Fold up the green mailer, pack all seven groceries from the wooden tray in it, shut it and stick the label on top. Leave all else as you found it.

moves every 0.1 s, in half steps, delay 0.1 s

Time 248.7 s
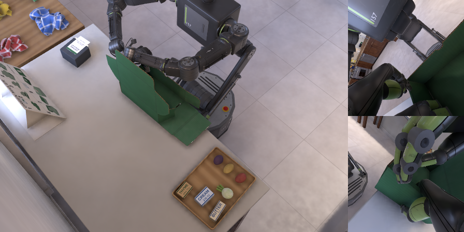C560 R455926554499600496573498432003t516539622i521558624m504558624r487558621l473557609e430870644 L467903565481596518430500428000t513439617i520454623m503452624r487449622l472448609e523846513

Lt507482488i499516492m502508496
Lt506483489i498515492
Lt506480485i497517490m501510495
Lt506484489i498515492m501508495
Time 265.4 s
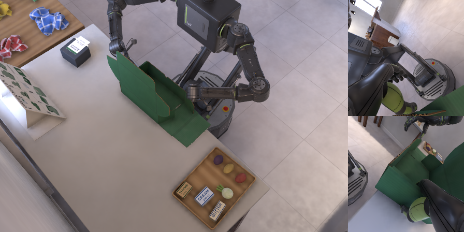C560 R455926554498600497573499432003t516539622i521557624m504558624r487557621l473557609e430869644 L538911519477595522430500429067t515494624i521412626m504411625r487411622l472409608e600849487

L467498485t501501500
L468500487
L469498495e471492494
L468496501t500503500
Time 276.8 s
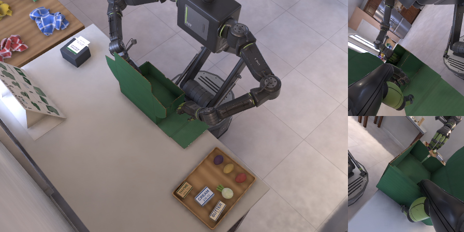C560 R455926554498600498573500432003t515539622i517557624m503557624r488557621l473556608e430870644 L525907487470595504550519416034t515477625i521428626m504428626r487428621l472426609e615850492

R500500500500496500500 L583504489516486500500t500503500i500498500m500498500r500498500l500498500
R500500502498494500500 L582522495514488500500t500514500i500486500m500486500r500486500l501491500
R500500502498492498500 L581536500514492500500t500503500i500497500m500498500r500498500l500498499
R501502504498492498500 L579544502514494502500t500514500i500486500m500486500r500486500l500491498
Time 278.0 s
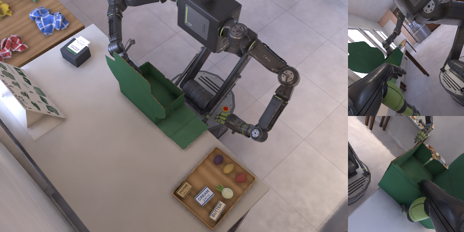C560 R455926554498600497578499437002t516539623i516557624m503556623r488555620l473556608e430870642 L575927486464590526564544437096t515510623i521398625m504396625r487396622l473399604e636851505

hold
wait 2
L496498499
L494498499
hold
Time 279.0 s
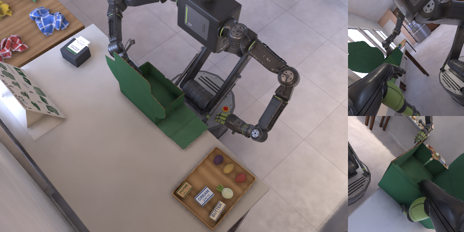C560 R455926554499600497578499437002t516539622i516557624m503556623r488555620l473556608e430870642 L574927486465590526564543437096t515511623i521396625m504396625r487396622l473398604e636851505

R499526508 L471452521
R499524506 L463446524
R499522506 L453450522
R499520506 L443460511t500499500
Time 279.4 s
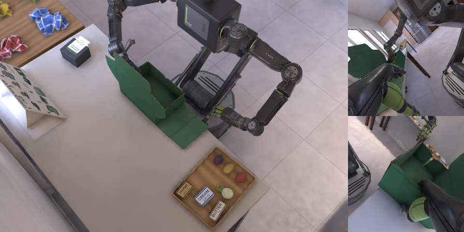C560 R455926554498600497578500437002t516539622i516557624m503556623r488555620l473556608e430870642 L567917491465590526564543436096t515511623i521396625m504396625r487396622l473398604e639849509

R499518506 L435478496500502498500
R499516504 L431496484i500501500m500501500l499499500
R499514504 L430506480500502498500
R499512504 L430508479498502498500r500501500e445506456
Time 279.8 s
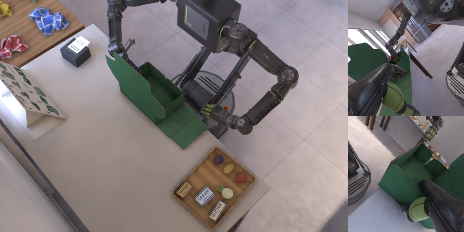C560 R455926554498600498578500437002t516539622i516557624m503556623r488555620l473556608e430870642 L554913489467591526564542436096t515510623i521397625m504396625r487396622l472398603e635851504

R499510504 L430510479497502496500e441502459
R500508502 L430510477m500501500e437504461
L430510477498502498500
R500506502 L430506477496502499500t500499501i500501501l500501500
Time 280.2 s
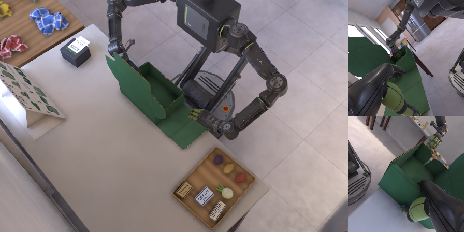C560 R455926554498600498578500437002t516539622i516557624m503556623r488555620l473556608e430870642 L539916484469591526564540434096t515510623i521397625m504397625r487397622l472398603e622852495

R500504502 L430506479497502496500e437522475
R500502502 L432506482497502496500e440528481
R502500502 L449506488e456526489
L466500491e473518494
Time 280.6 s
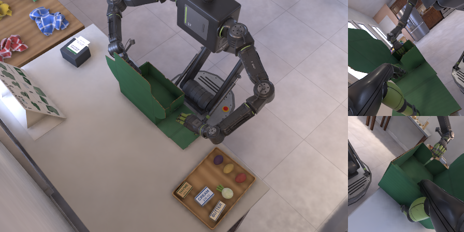C560 R455926554498600498578500437002t516539622i516557624m503556624r488555620l473556608e430870642 L524918479472592525563538433096t515509624i521398625m504397625r487397622l472399603e608856489

L485500496498500500500
hold
L500496502
hold
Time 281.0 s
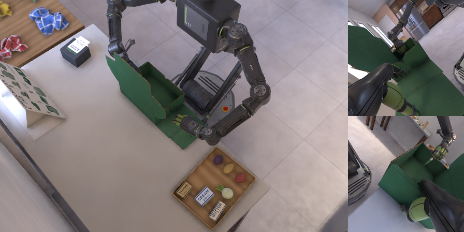C560 R455926554498600498578500437002t516539622i516557624m503556624r488555620l473556608e430870642 L521918478472593525563537432096t515509624i521398625m504397625r487397622l472399603e604859488

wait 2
L503498504
L505498503
L505498503
hold
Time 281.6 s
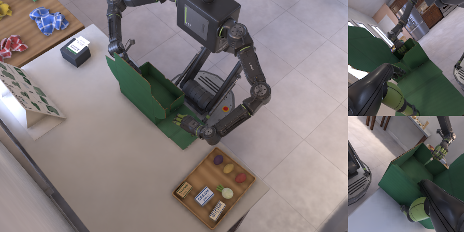C560 R455926554498600498578500437002t516539622i516557624m503556624r488555620l473556608e430870642 L521918478471593525563537432096t515509624i521398625m504397625r487397622l472399603e605859489

hold
L500506502
L500514502
L498518502e494518501
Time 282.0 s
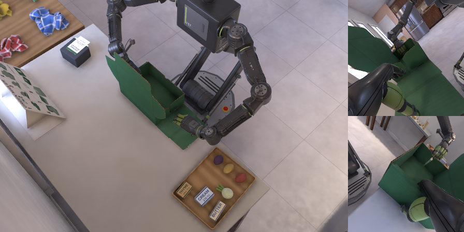C560 R455926554498600498578500437002t516539622i516557624m503556624r488555620l473556608e430870642 L522919478471593525563537432096t515509624i521398625m504397625r487397622l472399603e605859489

L498518502e496520503
L501518504
L503522504
L507522509
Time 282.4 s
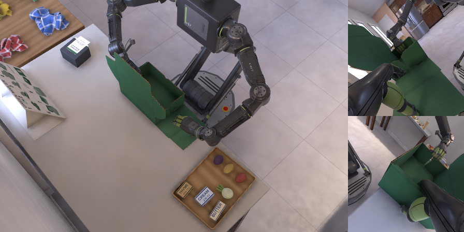C560 R455926554498600498578500437002t516539622i516557624m503556624r488555620l473556608e430870642 L521921478471593524564537432096t515509624i521398625m504397625r487397622l472399603e604861489

R500500500 L512522514502498502500
L517522518504496501500
L519520519506496501500
L521520519507496503500t508500501
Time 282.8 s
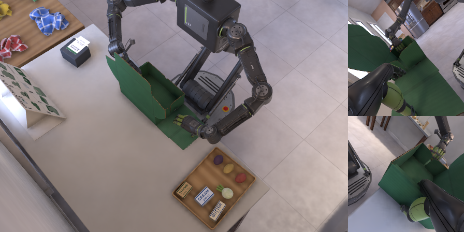C560 R455926554498600498578500437002t516539622i516557624m503556624r488555620l473556608e430870641 L523922480472594521565535433095t508508623i521398625m504397625r487397622l472399603e607861490

L519518519t514501501
L521516521508496501500t519501502
L522516523t523501502
L522516523508494499500t525501502
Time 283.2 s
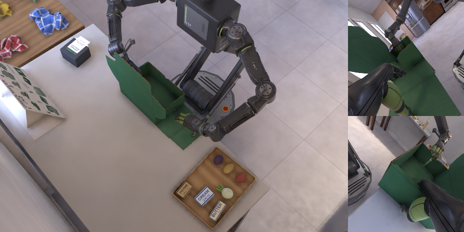C560 R455926554498600498578500437002t516539622i516557624m503556624r488555620l473556608e430870641 L525922482470593520566535434095t501508622i521398625m504397625r487397622l472399603e611860491

L522516523t527501501
L517516518508496501500t527501501
Lt527500500
Lt525500500
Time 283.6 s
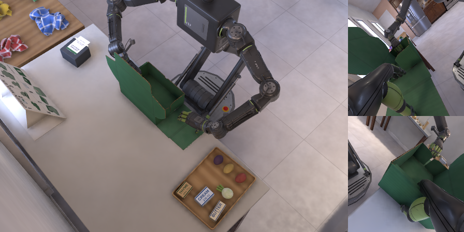C560 R455926554498600498578500437002t516539622i516557624m503556624r488555620l473556608e430870641 L528922485470593519567535435096t510508624i521398625m504397625r487397622l472399603e615859493

hold
L508518511
L507508509
R500500502 L505494507
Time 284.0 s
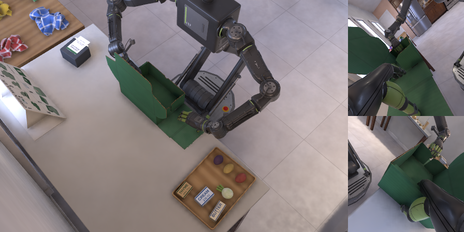C560 R455926554498600498578500437002t516539622i516557624m503556624r488555620l473556608e430870641 L528921485470594520568535435096t520509624i521398625m504397625r487397622l472399603e615859493

R503498506 L503482506t513500499
R507498509 L498472502t499500500
R510498513 L498478502t487500501
R510498513e500494510 Lt484500501
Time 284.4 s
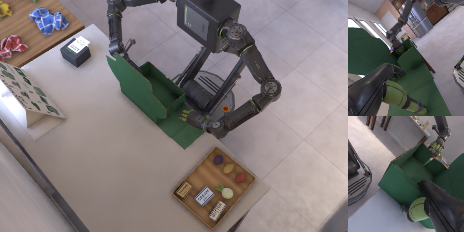C560 R456926555498600498578500437002t516540622i516558624m503556624r488555620l473556608e430870642 L528919485470593522568537437096t535509623i521398625m504397625r487397622l472399603e616858493

R512498512e500494510 L500496502t487500500
R510498513e500496510 Lt491500500
R507498509
hold
